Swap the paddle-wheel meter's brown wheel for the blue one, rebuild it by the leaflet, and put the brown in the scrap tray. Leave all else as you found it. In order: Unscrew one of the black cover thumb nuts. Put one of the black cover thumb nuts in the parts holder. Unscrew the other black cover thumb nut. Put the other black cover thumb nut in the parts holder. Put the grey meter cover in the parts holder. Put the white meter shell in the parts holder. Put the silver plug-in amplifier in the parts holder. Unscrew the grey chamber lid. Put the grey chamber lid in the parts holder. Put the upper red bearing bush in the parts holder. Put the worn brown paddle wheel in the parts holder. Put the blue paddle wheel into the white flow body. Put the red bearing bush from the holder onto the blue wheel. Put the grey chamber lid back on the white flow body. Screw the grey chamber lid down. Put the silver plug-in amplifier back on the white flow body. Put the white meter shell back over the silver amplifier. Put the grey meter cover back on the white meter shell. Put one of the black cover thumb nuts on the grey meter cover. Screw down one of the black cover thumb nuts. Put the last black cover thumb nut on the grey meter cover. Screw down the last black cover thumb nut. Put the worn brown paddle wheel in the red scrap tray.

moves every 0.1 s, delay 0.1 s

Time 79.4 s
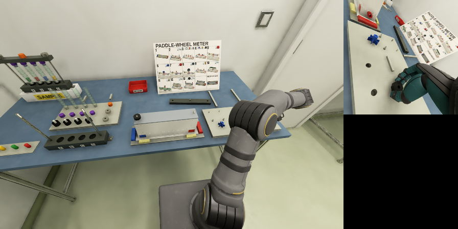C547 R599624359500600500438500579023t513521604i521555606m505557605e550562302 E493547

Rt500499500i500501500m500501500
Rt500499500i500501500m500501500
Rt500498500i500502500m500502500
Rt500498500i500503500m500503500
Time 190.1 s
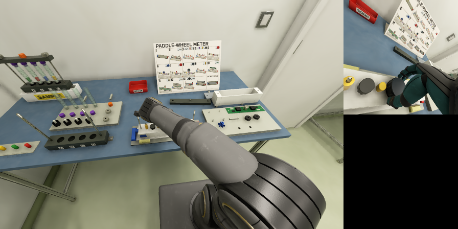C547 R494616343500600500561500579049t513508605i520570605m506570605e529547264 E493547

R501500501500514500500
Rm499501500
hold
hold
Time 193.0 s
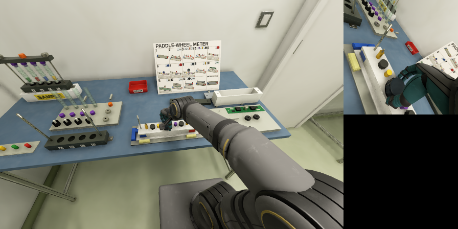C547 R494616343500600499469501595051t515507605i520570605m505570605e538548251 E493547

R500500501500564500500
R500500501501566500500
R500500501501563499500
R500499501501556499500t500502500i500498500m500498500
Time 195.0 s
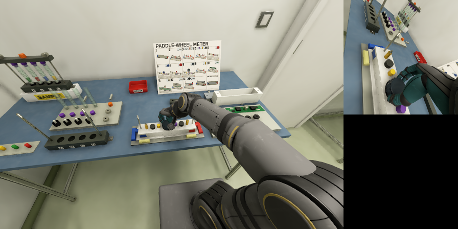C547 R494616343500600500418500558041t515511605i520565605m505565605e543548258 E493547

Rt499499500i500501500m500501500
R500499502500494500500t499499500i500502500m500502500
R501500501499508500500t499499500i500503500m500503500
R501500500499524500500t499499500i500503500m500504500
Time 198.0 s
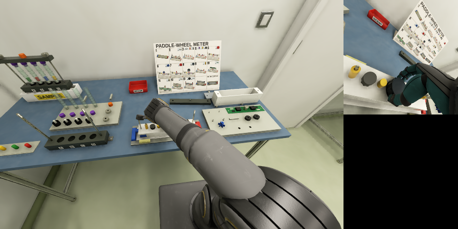C547 R494616343500600499511501599040t514513605i520565605m505566605e531549251 E493547

R501499502501437500500
R502499502500438500500
R502500502500441500500i499491499m500490498
R502500502500445501500
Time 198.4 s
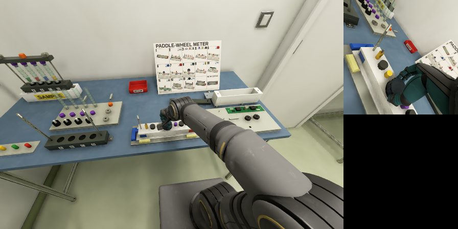C547 R494616343501600499442501581040t515512605i520564605m505565605e541548254 E493547

R501499502500455501500t499510499i499495500m500495499
R501499503500469501500t499500500i500499500m499500500
R500500503500484501500t499499500i500501500m500501500
R501500502500496501500t498499500i500502500m500502500
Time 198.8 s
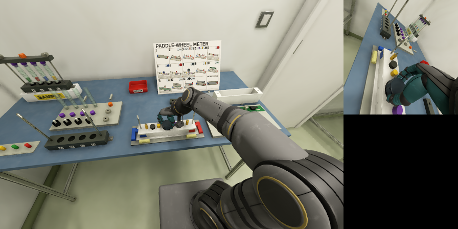C547 R494616343500600500414500550043t516510605i521565606m505566605e542547261 E493547

R501500502500510500500t498499500i500503500m500503500
R501500501500525500500t498498500i500503500m500504500
R500500501499541499500t498497500i500503500
R500500500500551500500
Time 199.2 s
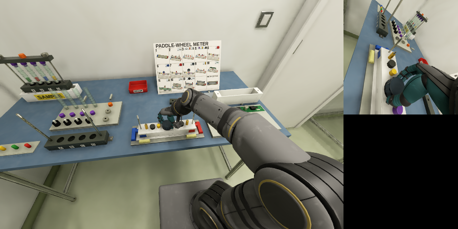C547 R494616343500600500427500569048t515508605i521568605m505569605e542548257 E493547

R500499500500557500500t499499500i500502500m500501500
R500499500501559500500t499501500m500501500
R500500501500561500500
R500500501500564500500
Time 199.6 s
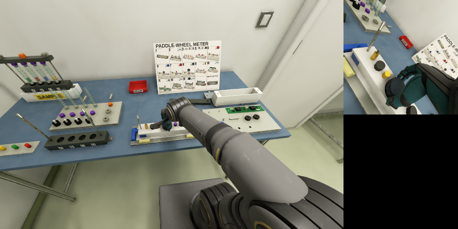C547 R494616343500600499486501599050t513507605i521570605m505570605e534549250 E493547

R500500501500566500500i499501500
R500500501501563500500
R500499501501556500500t499501500i500498500m500498500
R501499501501541500500t499504500i500495500m500495500
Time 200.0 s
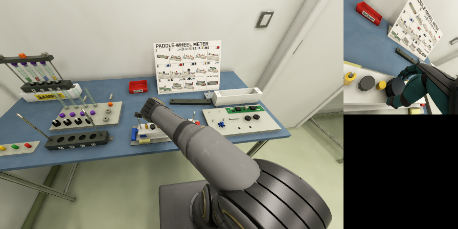C547 R494616343500600499556500583050t513507605i520570605m505570605e528548260 E493547

R501499501501526500500
R501500501500510500500i500495500m500495500
R500500500500499500500t500504500m500501500
R500500500499483500500t501505499m500497499
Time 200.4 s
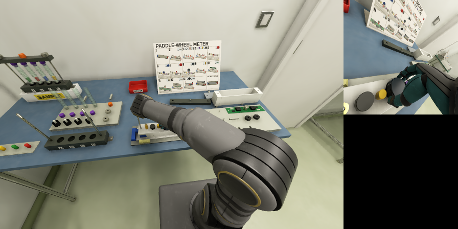C547 R494616343500600500572500569043t512510605i520565606m505567605e529547268 E493547

R500500500500468500500t501512498i499495499m500494498
R501500500500451500500t501518496i499491498m500489497e502503450
R501499500500440500500t501517497i499491498m500490498
R501499500500435500500t500519497i499489498m500489498
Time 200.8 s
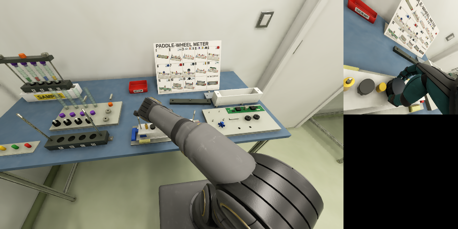C547 R494616343500600499532501595040t514513604i520565605m505566605e529548254 E493547

R501499501500435501500
R501499501500437501500
R502499501500438501500
R502500502501441501500
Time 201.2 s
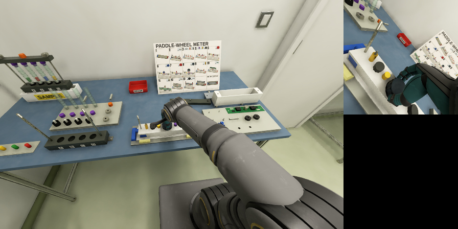C547 R494616343501600499451501587040t514512605i520564605m505565605e539548252 E493547

R502500502500444501500
R501499502500454501500t499511499i499495500m500494499
R501499502500467501500t499501500i500499500m500499500
R501499502501482501500t499499500i500501500m500501500
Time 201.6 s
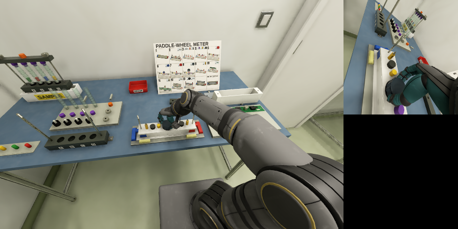C547 R494616343500600500416500554041t515511605i520564605m505565605e543548260 E493547

R501500502500495500500t499499500i500502500m500502500
R501500502500508500500t498499500i500502500m500503500
R500500501499524500500t499498500i500503500m500503500
R500500501499539500500t498497500i500504500m500503500
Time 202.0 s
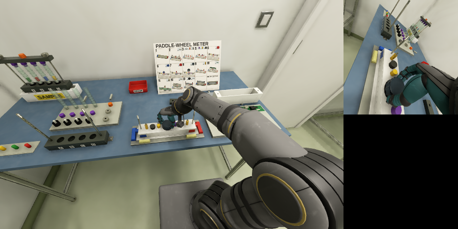C547 R494616343500600500418500558046t515508605i520567605m505568605e543548260 E493547

R500500500500551500500i500503500
R500499500500557500500t499499500i500502500m500502500
R500499500501561500500
R500500501500563500500t499501500i500501500
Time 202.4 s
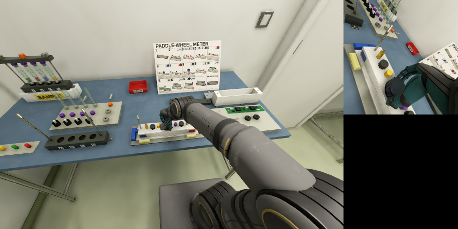C547 R494616343500600499468501595051t514507605i520570605m506570605e538548251 E493547

R500501501500565500500
R500500502500567500500
R500499501501563499500
R501499502501556499500
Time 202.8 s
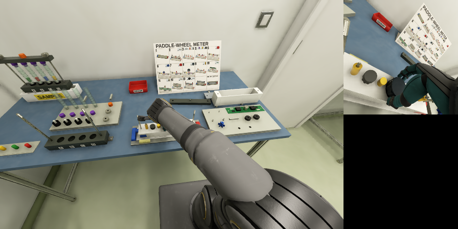C547 R494616343500600499550501587050t513507605i520570605m506570605e529548256 E493547

R501499501501541500500
R501499501501526500500
hold
R500500500500505500500
